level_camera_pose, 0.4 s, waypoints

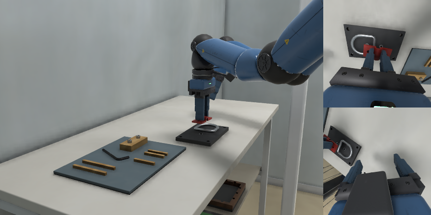R 178 226 1189, -36 89 -29, -25 20 95, 94. L 131 247 966, 0 100 0, -54 0 -84, 21. Camera 1159, 0 22 98, 100 0 0
R544556547464589471475520595094 L533562491500600500446500416021

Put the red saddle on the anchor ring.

L535567493500600500452500412000
